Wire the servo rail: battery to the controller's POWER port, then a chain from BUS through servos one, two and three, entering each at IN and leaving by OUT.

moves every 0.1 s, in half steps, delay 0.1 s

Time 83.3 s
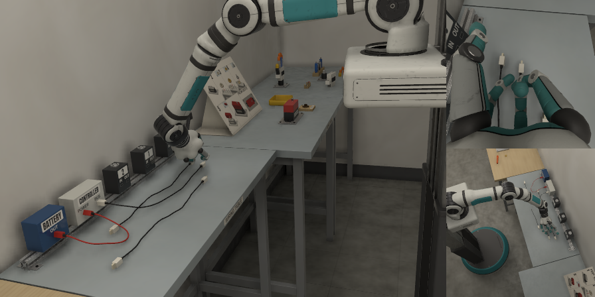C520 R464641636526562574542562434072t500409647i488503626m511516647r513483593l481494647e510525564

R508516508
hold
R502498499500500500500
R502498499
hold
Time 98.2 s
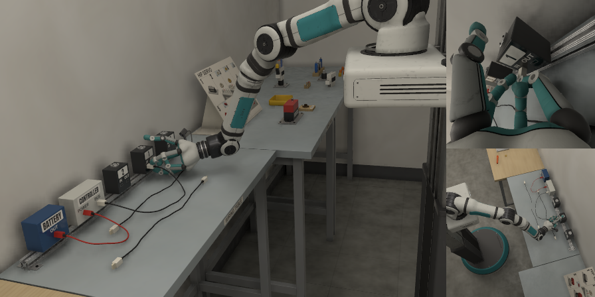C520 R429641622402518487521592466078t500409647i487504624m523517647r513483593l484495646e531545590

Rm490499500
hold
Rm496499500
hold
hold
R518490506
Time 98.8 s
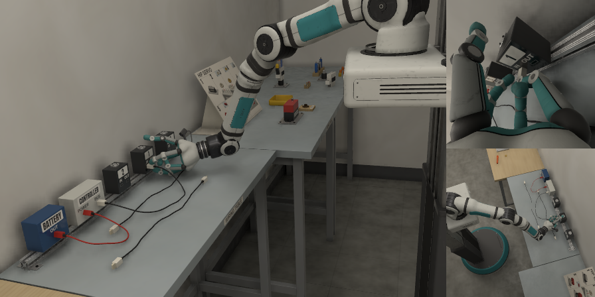C520 R429641622402518487521592466073t500409647i487504623m512517647r513483592l480494647e531545590

R534480514
R545470520498502496500
R545466518493504490500
R535468516491508480500
R524474510494510470500
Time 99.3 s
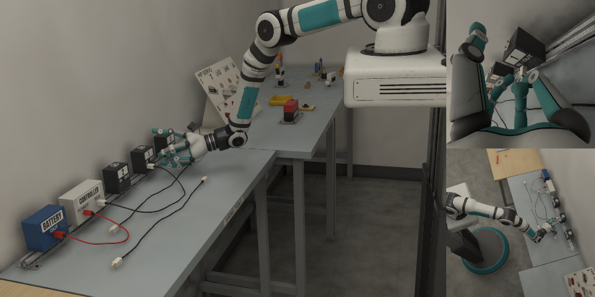C520 R438635626403521488524590464073t500409647i487504623m512517647r513483592l480494647e533534595

R517480508496512465500
R512484508495512463500
R511486506498512464500
R509486507502512464500
R509486507502514464500
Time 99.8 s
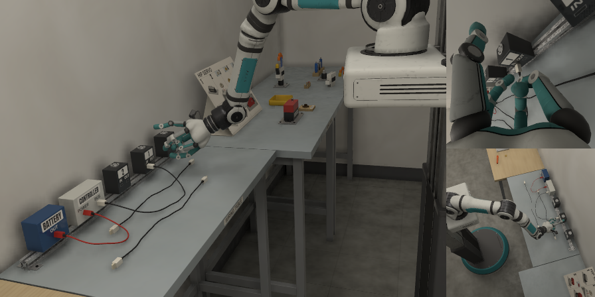C520 R442632629413549497545578456073t500409647i487504623m512517647r513483592l480494647e531512595

R508488508505514465500
R509490507507514465500
R509492507508516466500
R507492506510518467500
R507494506513520469500
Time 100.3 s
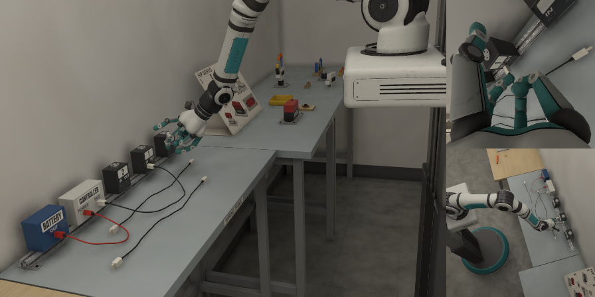C520 R445630632433574511561563452073t500409647i487504623m512517647r513483592l480494647e528498588

R507496506514522470500
R507498506512522473500
R507498506512524473500
R508500508515524474500
R507502506518524477500
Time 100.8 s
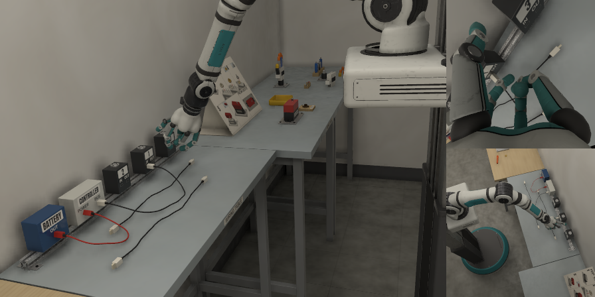C520 R448630635460586531566551445073t500409647i487504623m512517647r513483592l480494647e523494579

R505502507521524478500
R505504507522524480500
R508508508524524479500
R508510508525524481500
R508512508525524483500
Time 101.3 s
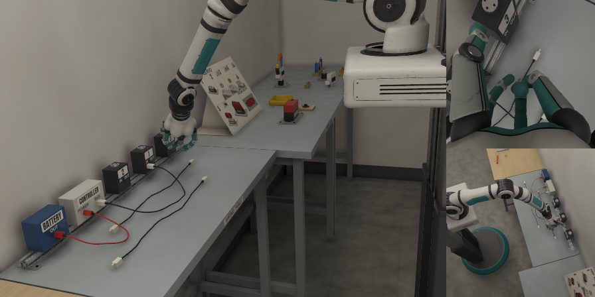C520 R450631638487583554563549440073t500409647i487504623m512517647r513483592l480494647e516501572

R508512509527524486500
R508514509528524488500
R508516509529524492500
R508522514528522495500
R510532519525522498500
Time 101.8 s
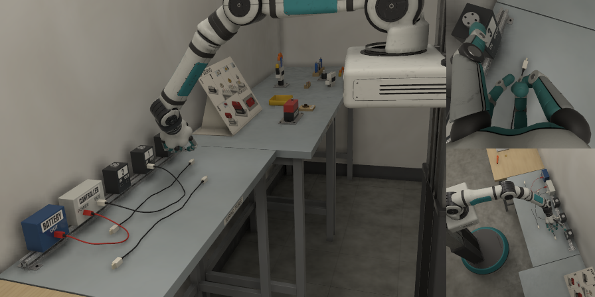C520 R452634641511568573555557439073t500409647i487504623m512517647r513483592l480494647e511519566

R516540522522520501500
R515542520514512503500
R511536515506504504500
R508522509
R505506502501500502500
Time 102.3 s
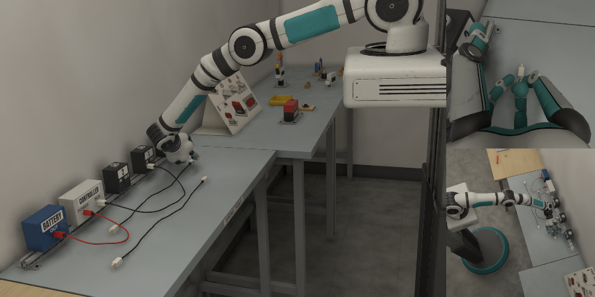C520 R455644646521556580546566441073t500409647i487504623m512517647r513483592l480494647e513543565

R502498499
hold
R503500501
R504504505
R504508509
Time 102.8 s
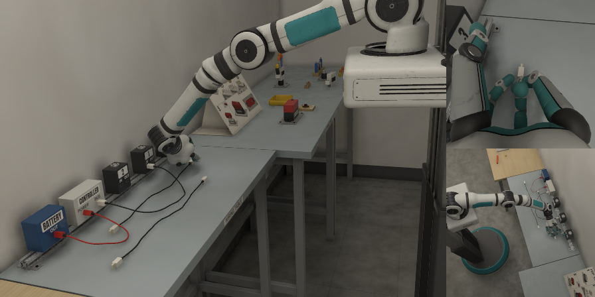C520 R455645647521556580546567441073t500409647i487504623m512517647r513483592l480494647e514544565

R505512511498500501500
R505514511
R503512507498502501500
R503514503
hold
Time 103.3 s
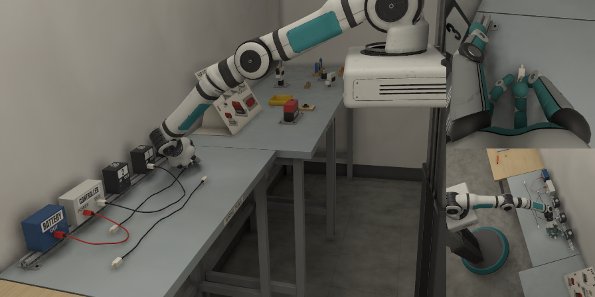C520 R456649649522557579545566440073t500409647i487504623m512517647r513483592l480494647e516552565

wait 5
R504498500
hold
hold
hold
Rm493491500l511504500
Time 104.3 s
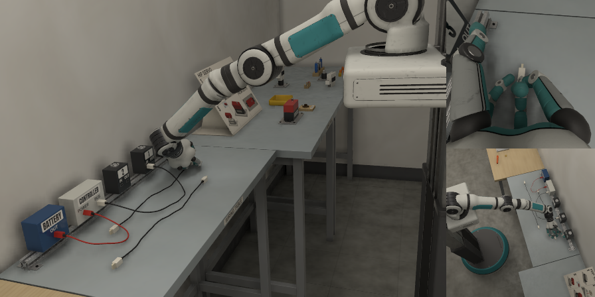C520 R456650650522557579545566440073t500409647i487504623m512516647r513483592l481494647e518555565

hold
Rm493491499l511504499
Rm497495498
Rm496495496l507503496
R504496498m495495495l506503495
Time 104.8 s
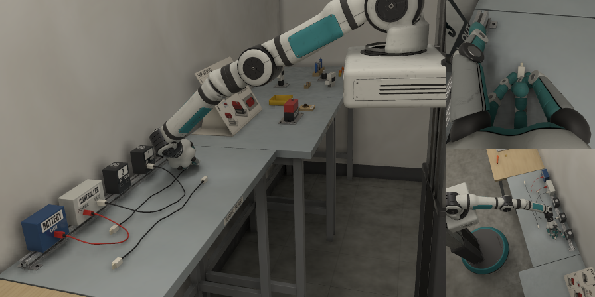C520 R456650650522557579545566440068t500409647i487504623m509510649r513483592l488496649e518555565

Rm494497495l503502496
Rm493497495l501503497
Rm492497494l502504496
Rm492497495
hold
